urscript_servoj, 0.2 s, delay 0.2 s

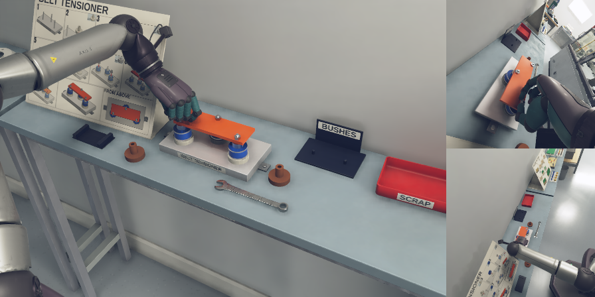R joints -49 61 -68 64 17 83 88, 622 78 955, 0 0 -100, -2 -100 0, 2, tips 14 34 107, 20 57 108, 6 45 63, -10 42 56, -22 42 51. Torso joints 606. Base. Camera -100 -523 1641, 64 43 -64, 52 -85 -6
servoj([-0.8608, 1.0629, -1.1805, 1.1084, 0.2961, 1.4430, 1.5394])
rq_move(250)
set_thumb([0.014, 0.034, 0.107])
set_index([0.020, 0.057, 0.108])
set_middle([0.006, 0.045, 0.063])
set_ring([-0.010, 0.042, 0.056])
set_little([-0.022, 0.042, 0.051])
set_torso([0.606])
set_base([0.000, 0.000, 0.0000])

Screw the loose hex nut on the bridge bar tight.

servoj([-0.8667, 1.0473, -1.1870, 1.1093, 0.2880, 1.4612, 1.5352])
rq_move(235)
set_thumb([0.014, 0.029, 0.108])
set_index([0.019, 0.062, 0.108])
set_little([-0.021, 0.042, 0.051])
set_base([0.000, 0.000, 0.0001])
